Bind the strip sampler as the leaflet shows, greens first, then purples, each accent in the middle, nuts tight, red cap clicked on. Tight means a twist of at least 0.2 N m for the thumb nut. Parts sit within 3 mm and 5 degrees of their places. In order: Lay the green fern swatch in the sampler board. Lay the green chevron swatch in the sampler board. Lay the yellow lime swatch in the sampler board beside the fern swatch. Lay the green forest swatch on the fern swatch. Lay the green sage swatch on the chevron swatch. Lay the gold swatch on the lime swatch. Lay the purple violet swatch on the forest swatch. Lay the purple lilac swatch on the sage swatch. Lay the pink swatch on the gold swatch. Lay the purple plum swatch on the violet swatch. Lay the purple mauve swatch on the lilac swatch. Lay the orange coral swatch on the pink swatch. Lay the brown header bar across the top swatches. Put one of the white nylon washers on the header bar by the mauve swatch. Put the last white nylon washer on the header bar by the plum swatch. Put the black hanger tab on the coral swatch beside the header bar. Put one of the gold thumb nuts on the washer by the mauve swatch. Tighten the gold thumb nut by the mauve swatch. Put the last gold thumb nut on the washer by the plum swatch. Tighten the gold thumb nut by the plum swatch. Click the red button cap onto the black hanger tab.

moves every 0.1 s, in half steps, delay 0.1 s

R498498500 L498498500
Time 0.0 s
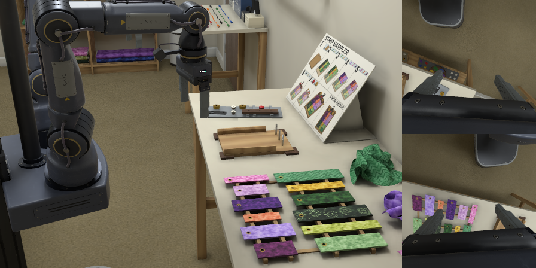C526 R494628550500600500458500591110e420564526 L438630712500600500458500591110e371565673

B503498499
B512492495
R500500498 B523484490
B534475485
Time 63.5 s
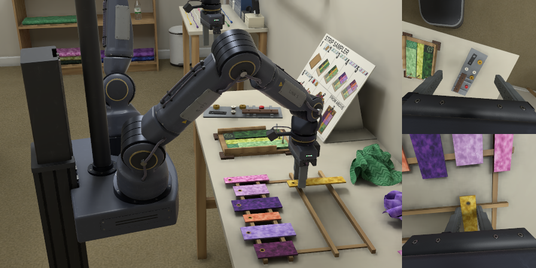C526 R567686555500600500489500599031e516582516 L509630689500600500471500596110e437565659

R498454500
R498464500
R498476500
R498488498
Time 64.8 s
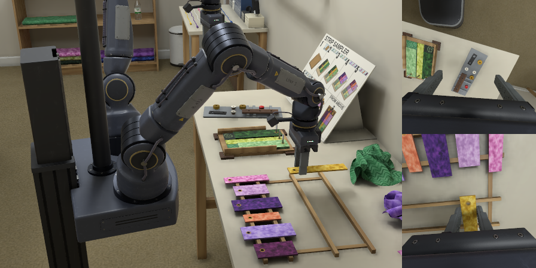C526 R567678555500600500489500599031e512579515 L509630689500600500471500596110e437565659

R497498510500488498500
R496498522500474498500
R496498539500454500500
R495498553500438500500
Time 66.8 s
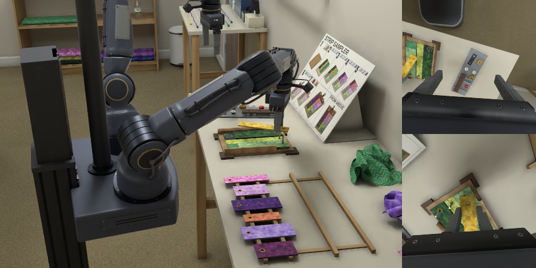C526 R561678627500600500486500401031e535606553 L509630689500600500471500596110e437565659

R493506547500442498500
R495516533500460500500e505534532
R498524516500478500500e508530517
R500524504e507520505
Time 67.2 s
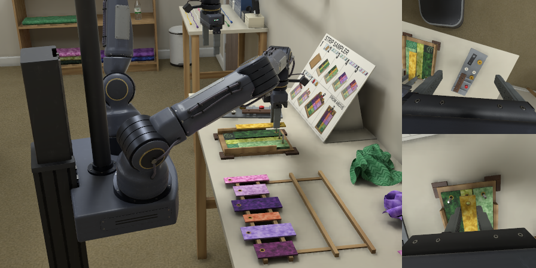C526 R561682634500600500511500401031e535612560 L509630689500600500471500596110e437565659

R500514498e502506500
hold
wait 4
R500498496
hold
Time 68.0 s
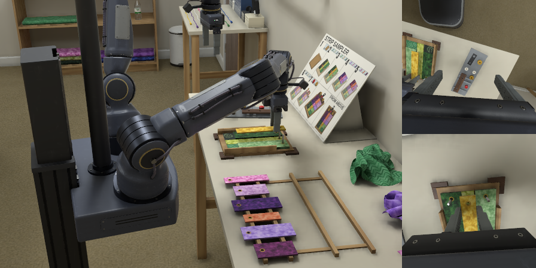C526 R561683633500600500511500401031e536613560 L509630689500600500471500596110e437565659

hold
hold
R498500498
R498504498500502500500
R500508498
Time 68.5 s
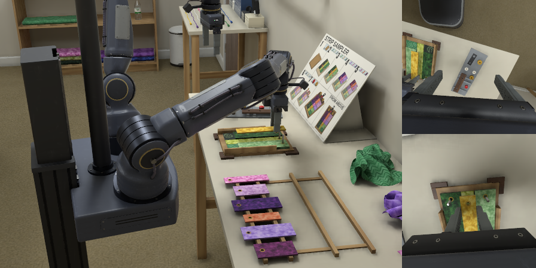C526 R561683633500600500510500401031e536613560 L509630689500600500471500596110e437565659

R500512498
R500520498
R498528498
R500530498
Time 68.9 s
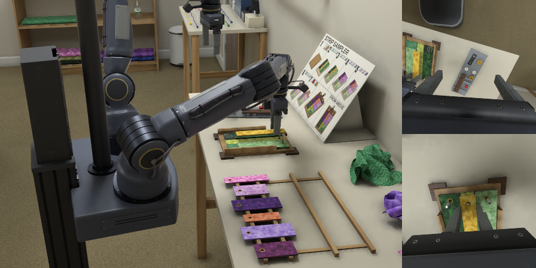C526 R561688633500600500510500401031e536615560 L509630689500600500471500596110e437565659

R498522498502500500514
R498512496502500500506
R500504496500500500500
hold
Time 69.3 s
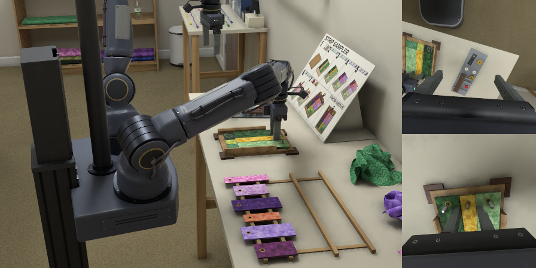C526 R561691633500600500510500401038e537616560 L509630689500600500471500596110e437565659

hold
R498498498
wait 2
R498482498
R498464498
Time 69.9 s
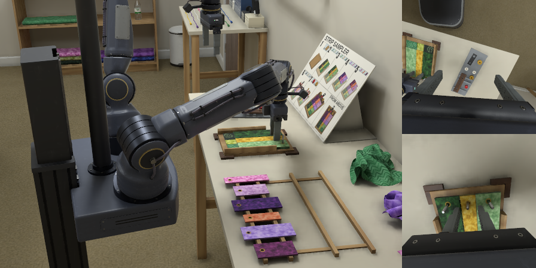C526 R561690633500600500510500401037e537616560 L509630689500600500471500596110e437565659

R498440496500502500500
R495428486500510500523
R483438451500542500500
R469462415500574500500e492440416
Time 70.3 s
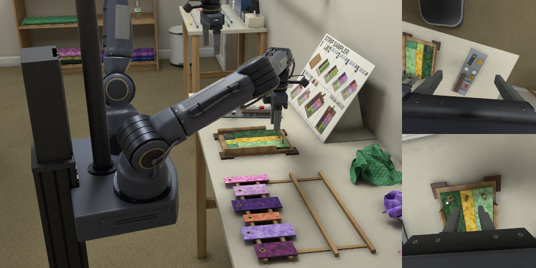C526 R560678630500600500499500400039e535608556 L509630689500600500471500596110e437565659

R463484387500598500500e488436395
R460498381500606500500e476436396
R458506380500608500500e464436403
R458508380500608502500
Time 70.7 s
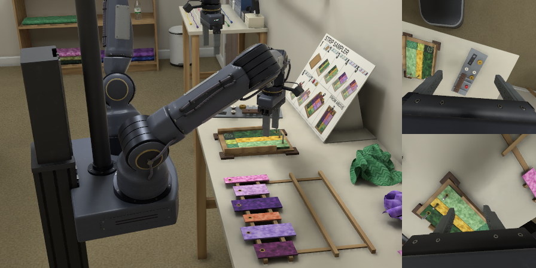C526 R552676607501600500434501425060e530594535 L509630689500600500471500596110e437565659

R458508378500610502500
R458506380500610502500
R458506382500608500500
R458506378500610500500
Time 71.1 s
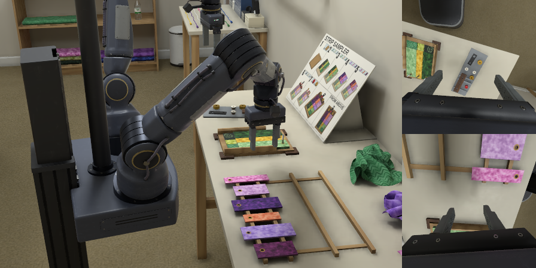C526 R544678583501600500400501493060e516581519 L509630689500600500471500596110e437565659

R458506380500608502500
R460506383500606502500
R460506381498606502500
R458506384498604500500
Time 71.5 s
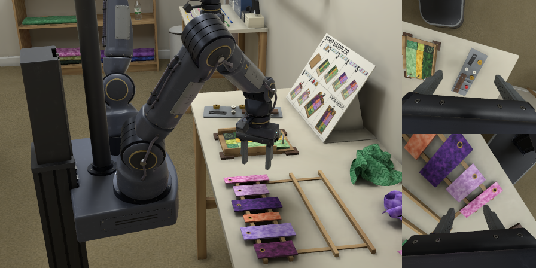C526 R534679555500600500430500571060e498572510 L509630689500600500471500596110e437565659

R461506393500596500500
R464508403500588500500
R472516424500570500500
R481528446500550500500
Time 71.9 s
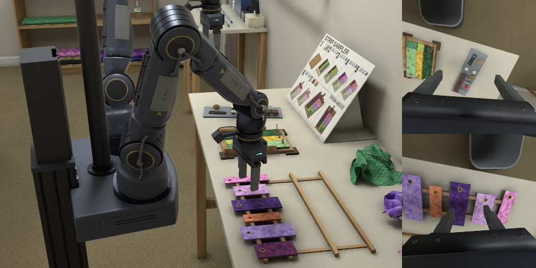C526 R528682537501600500480500598060e483567506 L509630689500600500471500596110e437565659

R489530471500526502500
R495526486498510502500
R498514496498502500500
hold
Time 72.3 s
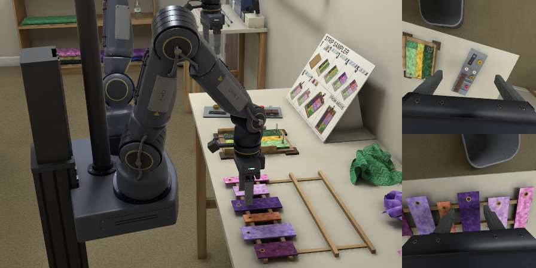C526 R527687535500600500488500599060e486568506 L509630689500600500471500596110e437565659

hold
R498500500
R498502500
R500514500
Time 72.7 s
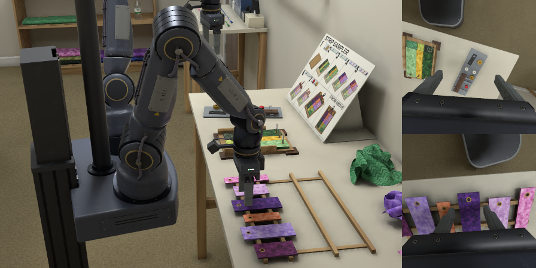C526 R527687535500600500488500599060e486568506 L509630689500600500471500596110e437565659

R500526500
R498530500
R498524500
R498514500
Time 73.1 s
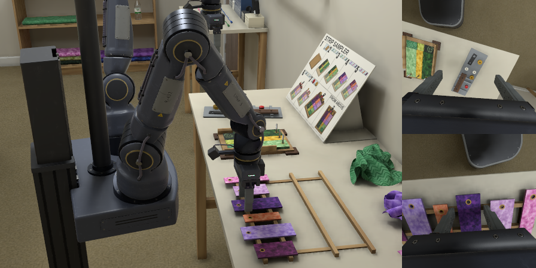C526 R527693535500600500488500599060e492570506 L509630689500600500471500596110e437565659

hold
hold
R498498498500500500486
hold
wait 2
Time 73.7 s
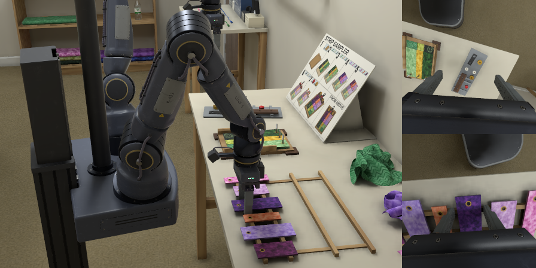C526 R527693535500600500488500599060e492571506 L509630689500600500471500596110e437565659

hold
hold
R498498500
R498488500500500500495
R498476500
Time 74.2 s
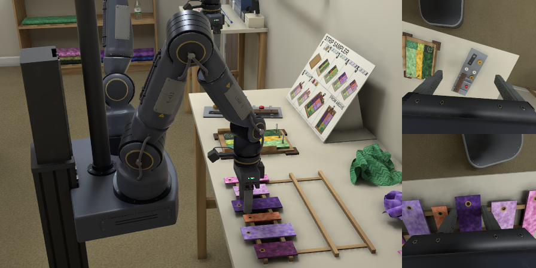C526 R527692535500600500488500599050e492570506 L509630689500600500471500596110e437565659

R498460500
R498450500
R500448500
R500456498
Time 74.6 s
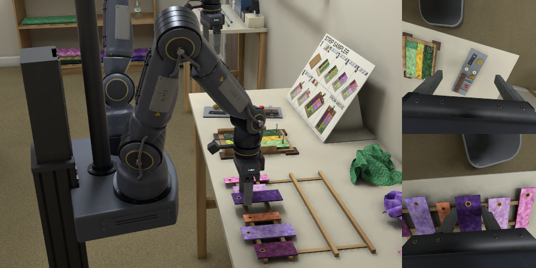C526 R527685535500600500488500599050e483567506 L509630689500600500471500596110e437565659

R500466498
R498478500
R498488500
hold
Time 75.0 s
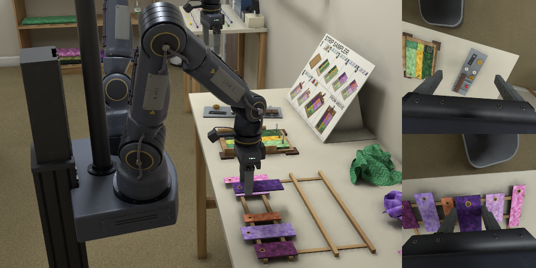C526 R527678535500600500488500599050e478566506 L509630689500600500471500596110e437565659

hold
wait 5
R501500514500490498500
R507498531500476498500
R513498553500456500500
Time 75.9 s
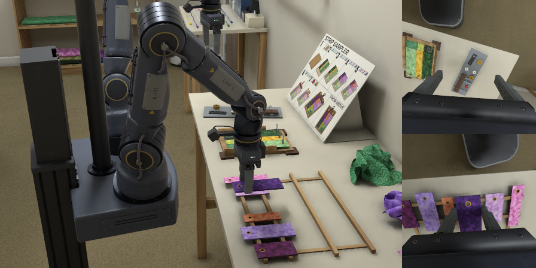C526 R528678538500600500480501598050e480567506 L509630689500600500471500596110e437565659

R519498568500442500500e557516502
R525500590500426500500e575522509
R528498604502414500500
R531498613502406500500
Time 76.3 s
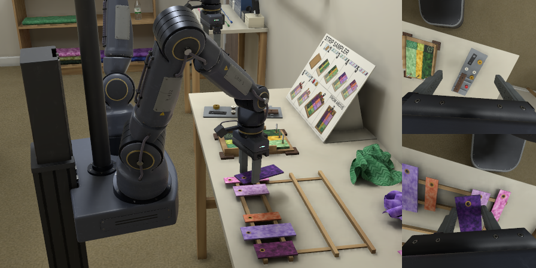C526 R533678552500600500442500582050e494571508 L509630689500600500471500596110e437565659

R531498613500406500500
R534498615500404500500
R531498613502406500500
R532498615502404500500
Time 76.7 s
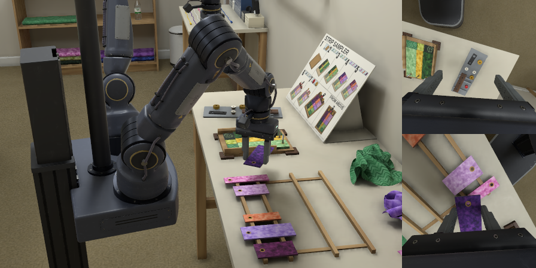C526 R540678578500600500402500520050e512579518 L509630689500600500471500596110e437565659

R532498615502404498500
R533498611500408498500
R533498611500406498500
R534498615500404500500e556568581
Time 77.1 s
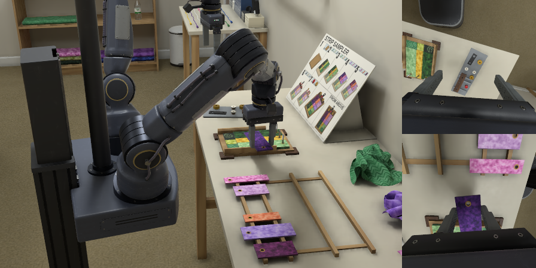C526 R546678599500600499408500462050e526590533 L509630689500600500471500596110e437565659

R531498611502406500500e544568584
R531498613502404500500e533568593
R531498613502406498500e520566601
R531498606502412498500
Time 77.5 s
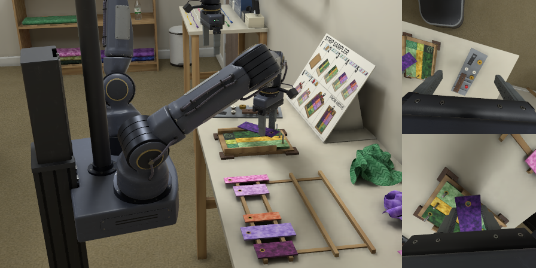C526 R553678623499600499452499412050e534604551 L509630689500600500471500596110e437565659

R527498594502420498500
R523502574502436498500
R518506557502450498500
R509514533502470498500
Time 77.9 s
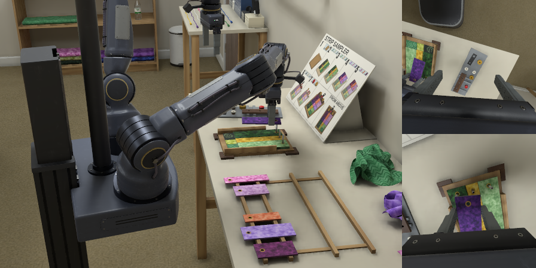C526 R559679641500600499502499400050e532614568 L509630689500600500471500596110e437565659

R503518512
R502514500500498500500
hold
hold
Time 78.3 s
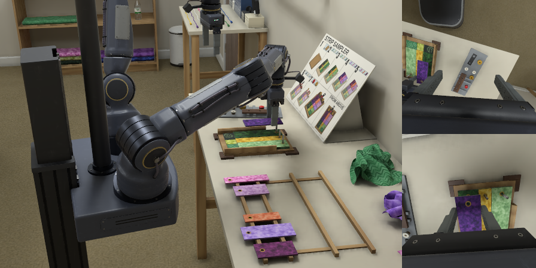C526 R560682644500600500511500401050e532616571 L509630689500600500471500596110e437565659

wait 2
R498498496
R498500498
R500502498500502500500
R500506498
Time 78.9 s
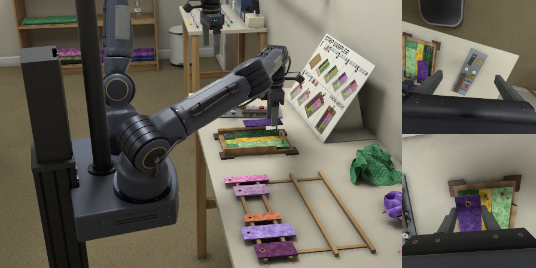C526 R560682644500600500511500401050e532616571 L509630689500600500471500596110e437565659

R500510498
R500514498
R500518498
R498524496
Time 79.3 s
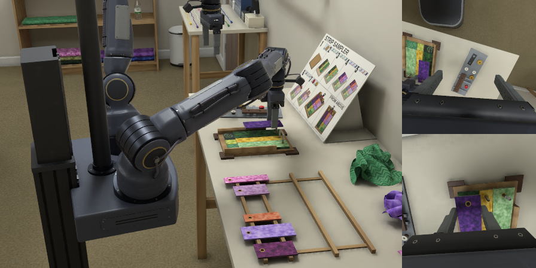C526 R560684644500600500510500401050e532618571 L509630689500600500471500596110e437565659

R498530496
R498528498
R498520498
R498510498502500500514
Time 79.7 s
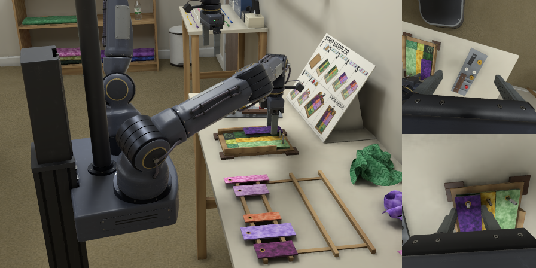C526 R560691644500600499510499401050e533620571 L509630689500600500471500596110e437565659

R500502498502500500506
R500498498
hold
hold
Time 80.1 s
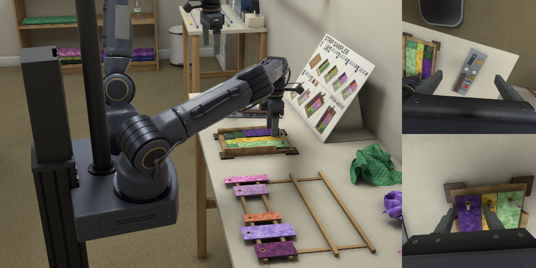C526 R560691644500600500510500401060e534620571 L509630689500600500471500596110e437565659

hold
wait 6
R498482496
R498462496
R497436494500502500500e494478497
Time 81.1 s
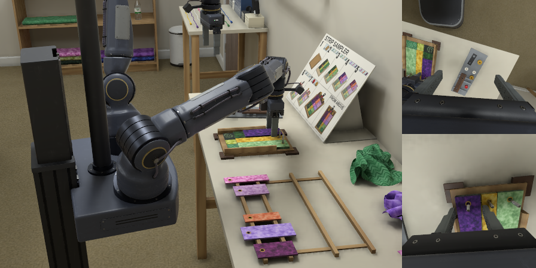C526 R560689644500600500510500401056e533618571 L509630689500600500471500596110e437565659

R496426484500508500504e495468486
R489438447500532500500e505452445
R481458405500558500500e512438402
R476484376500576500500e510436380
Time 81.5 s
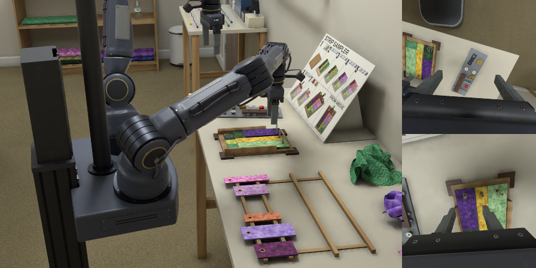C526 R558676634500600500489500401059e534609560 L509630689500600500471500596110e437565659

R473498368500584500500e496436378
R470506362500588500500e482438381
R470506362500588502500e471440388
R470504362500588502500e459442393
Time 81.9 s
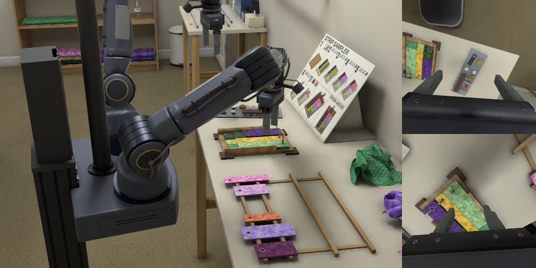C526 R553676611501600501441501419060e530595535 L509630689500600500471500596110e437565659

R470506360500588502500
R470506360498588502500
R470506360498588502500
R470506364500586502500
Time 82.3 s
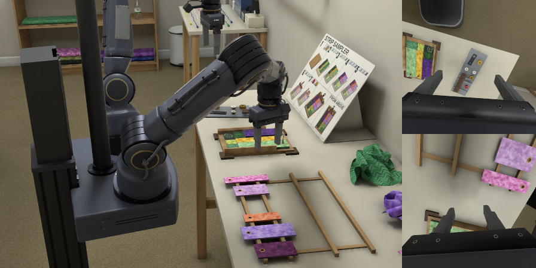C526 R547677580500600500403500476060e517583516 L509630689500600500471500596110e437565659

R470506362500588500500
R470504364500586500500
R471504366500586500500
R470504364500586502500
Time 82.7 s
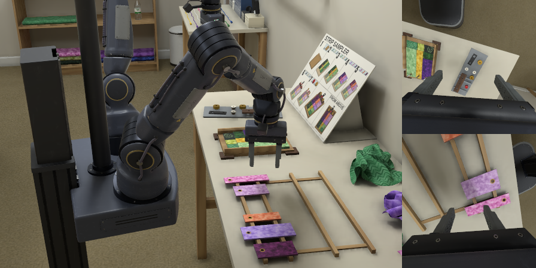C526 R542678556501600501405501530060e498574505 L509630689500600500471500596110e437565659

R470506364498586502500
R470506364498586502500
R471504370500582500500
R472504376500578500500
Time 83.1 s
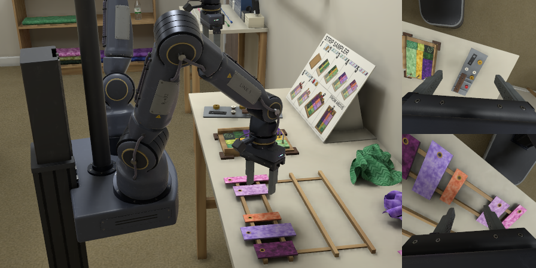C526 R536680528500600500440500580060e481568503 L509630689500600500471500596110e437565659

R475506390498570500500
R481516413498556500500
R486526439498540500500
R490530465500522500500
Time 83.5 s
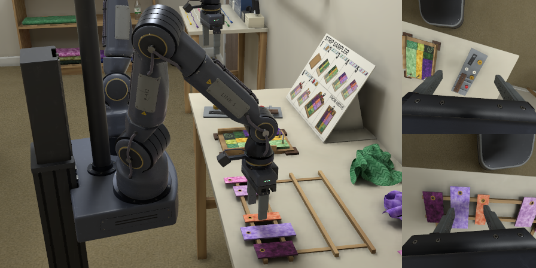C526 R531683506500600500484500599060e478567502 L509630689500600500471500596110e437565659

R494526484500510500500
R498516496
hold
hold
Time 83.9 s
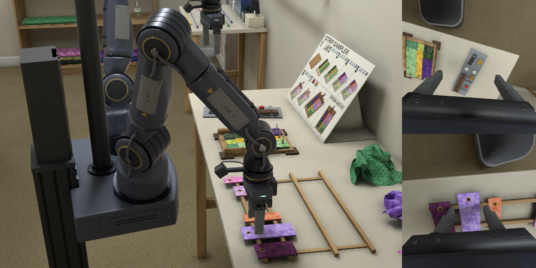C526 R531687504500600500489500599060e480568501 L509630689500600500471500596110e437565659

hold
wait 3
R498498502
hold
hold
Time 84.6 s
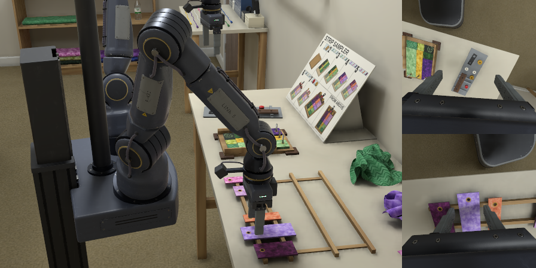C526 R531687505500600500488500599060e480568501 L509630689500600500471500596110e437565659

hold
R500514500
R500528498
R498532498
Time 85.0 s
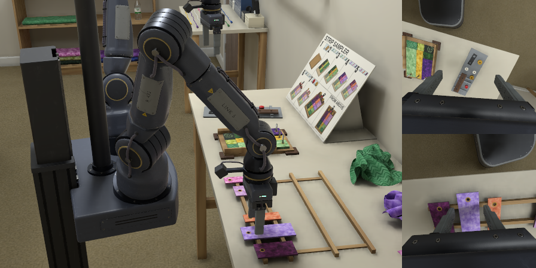C526 R531690505500600500488500599060e483570500 L509630689500600500471500596110e437565659

R498524498
R498512500
hold
hold
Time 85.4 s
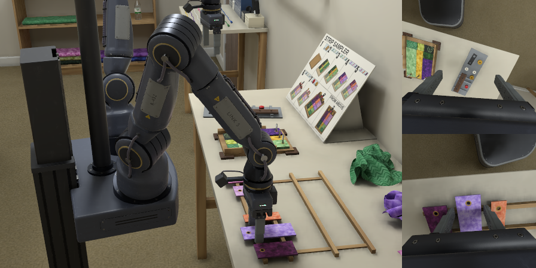C526 R531693504500600500488500599060e486571499 L509630689500600500471500596110e437565659

R498498500500500500486
hold
hold
R498500500
hold
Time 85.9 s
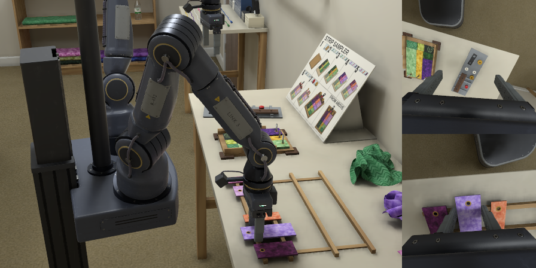C526 R531693505500600500488500599050e486571499 L509630689500600500471500596110e437565659

hold
R498498500500500500495
R498488500
R498476500
R498460500
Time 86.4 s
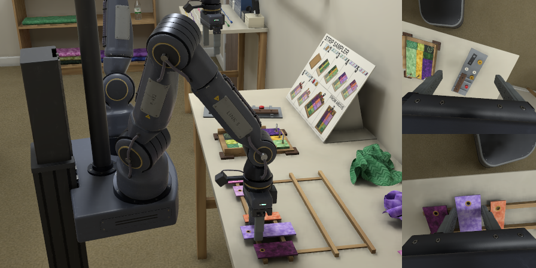C526 R531690505500600500488500599050e484570500 L509630689500600500471500596110e437565659

R498450500
R498448500
R498454500
R500466500
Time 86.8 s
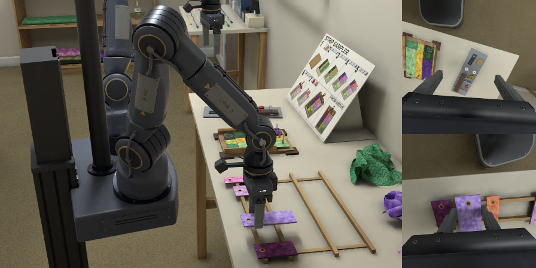C526 R531681505500600500489500599050e476567503 L509630689500600500471500596110e437565659

R500476498
R498488498
R498494500
hold
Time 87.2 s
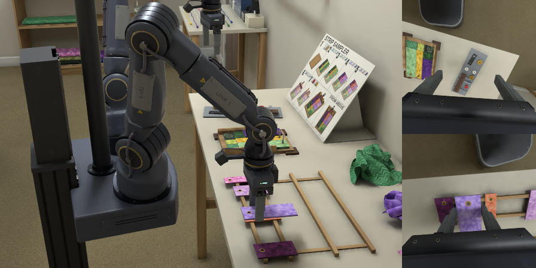C526 R531678505500600500488500599050e474566504 L509630689500600500471500596110e437565659

hold
R501500514500488500500
R507498531500474500500
R513498555500458500500
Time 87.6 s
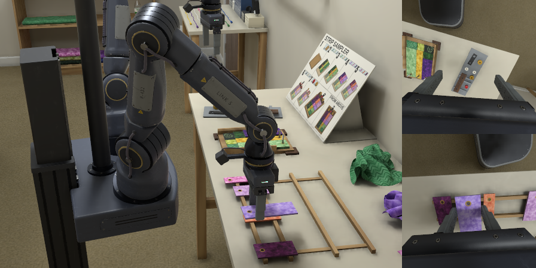C526 R532678508500600500480500598050e475566504 L509630689500600500471500596110e437565659

R518498577500442498500
R524500598500426498500
R528498616500412500500e555518489
R530498624500406500500
